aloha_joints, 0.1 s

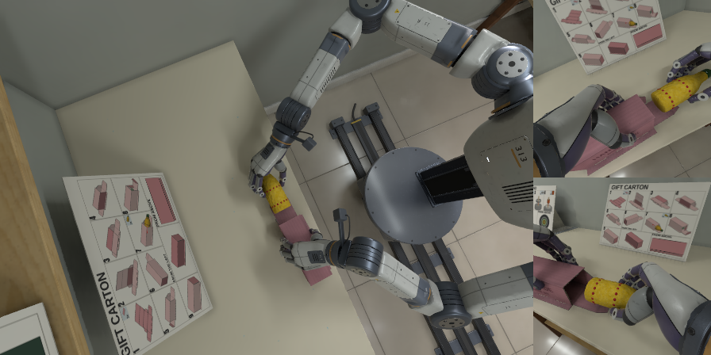R joints 73 62 -88 95 92 -20 31, 628 -220 44, 9 61 -79, 98 7 18, 47, tips 15 16 124, 21 78 126, 4 78 125, -13 72 122, -27 74 109. L joints 50 6 -44 91 25 -83 54, 616 -63 63, -2 -34 -94, -100 6 0, 64, tips 15 -9 125, 21 -91 128, 4 -85 126, -12 -85 122, -28 -86 109. Torso joints 592. Camera 692 -109 989, -6 -15 -99, -92 40 0
[0.879, 0.097, -0.769, 1.586, 0.444, -1.452, 0.939, 0.66, 0.015, -0.009, 0.125, 0.021, -0.091, 0.128, 0.004, -0.085, 0.126, -0.012, -0.085, 0.122, -0.028, -0.086, 0.109, 1.267, 1.081, -1.528, 1.659, 1.611, -0.347, 0.533, 0.49, 0.015, 0.016, 0.124, 0.021, 0.078, 0.126, 0.004, 0.078, 0.125, -0.013, 0.072, 0.122, -0.027, 0.074, 0.109, 0.592]

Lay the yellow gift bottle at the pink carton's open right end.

[0.879, 0.097, -0.768, 1.586, 0.445, -1.451, 0.939, 0.51, 0.014, -0.023, 0.124, 0.021, -0.091, 0.128, 0.004, -0.073, 0.123, -0.012, -0.085, 0.122, -0.028, -0.086, 0.109, 1.270, 1.056, -1.548, 1.687, 1.470, -0.323, 0.698, 0.34, 0.016, 0.041, 0.119, 0.020, 0.064, 0.123, 0.004, 0.070, 0.124, -0.012, 0.069, 0.121, -0.027, 0.074, 0.109, 0.592]
